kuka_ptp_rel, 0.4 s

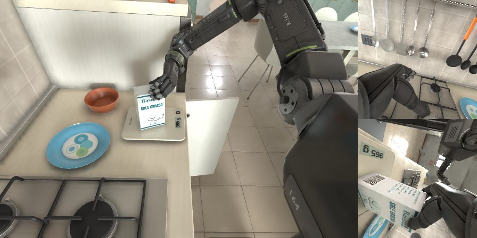R joints 0 118 -43 98 19 67 -19, 405 -426 521, 81 35 -47, -41 91 -1, 44, tips 12 8 106, 18 65 105, 3 65 105, -10 61 102, -24 65 92. L joints 81 52 -70 132 42 -71 127, 513 69 617, 35 -71 -61, -90 -44 0, 81, tips 13 10 103, 18 -89 104, 3 -89 105, -11 -90 102, -24 -88 86. Torso joints 730. Camera 346 75 883, -5 -72 -69, -100 1 6

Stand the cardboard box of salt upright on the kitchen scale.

R: PTP_REL {A1 -0.26, A2 -0.37, A3 0.25, A4 -0.13, A5 -0.17, A6 -0.20, A7 0.00}
R: GRIP(46.2)
R: SET_thumb({thumb_x 1.3, thumb_y -35.5, thumb_z 6.9})
R: SET_index({index_x 1.0, index_y 22.3, index_z 5.5})
R: SET_middle({middle_x -1.0, middle_y 13.9, middle_z 3.8})
R: SET_ring({ring_x 0.0, ring_y 3.5, ring_z 1.3})
R: SET_little({little_x 0.0, little_y 2.1, little_z 0.0})
L: PTP_REL {A1 0.02, A2 -0.10, A3 -0.02, A4 -0.11, A5 0.01, A6 -0.01, A7 -0.03}
